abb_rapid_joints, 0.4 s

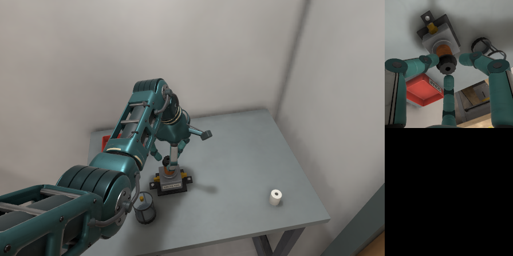R joints 40 37 57 -17 -71 -143, 470 -341 123, -5 20 -98, -25 95 20, 37, tips 0 -26 151, 23 13 152, -23 13 152. Torso joints 843. Base. Camera 21 -185 716, 63 -33 -71, -47 -88 -1
MoveAbsJ [39.9,37.5,56.9,-16.5,-71.3,-142.6], vmax, fine, tool0;
g_MoveTo 36.8;
Set_thumb [0.0,-26.4,151.0];
Set_index [23.3,13.5,151.9];
Set_middle [-23.2,13.4,151.8];
Set_torso [842.6];
Set_base [0.0,0.0,0.0];

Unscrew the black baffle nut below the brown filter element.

MoveAbsJ [38.5,42.5,47.2,-28.6,-89.9,-89.1], vmax, fine, tool0;
g_MoveTo 43.0;
Set_thumb [0.0,-30.2,152.5];
Set_index [24.7,14.0,152.0];
Set_middle [-25.4,14.8,152.3];
